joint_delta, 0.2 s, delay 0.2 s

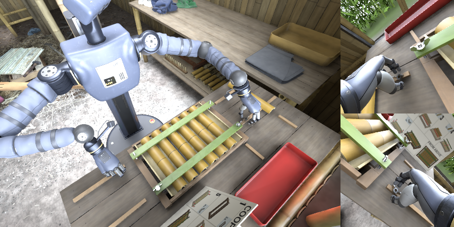R joints 81 62 -98 135 40 -66 72, 442 -180 805, 0 0 -100, 98 22 0, 32, tips 14 23 124, 24 70 126, 6 71 126, -10 41 65, -22 40 59. L joints 34 66 -30 93 53 -64 30, 574 469 804, 0 0 -100, -98 -21 0, 33, tips 15 -23 124, 24 -71 126, 6 -71 125, -10 -41 64, -21 -39 58. Torso joints 579. Base. Camera 840 -104 1552, -55 29 -79, 54 84 -7

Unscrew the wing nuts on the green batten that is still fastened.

R552498510503564486479501t500500500i500500500m500501500r500499501l501499501 L533503507517503450515501t500500500i500500500m500500500r500501502l500500501 T501 B500500500
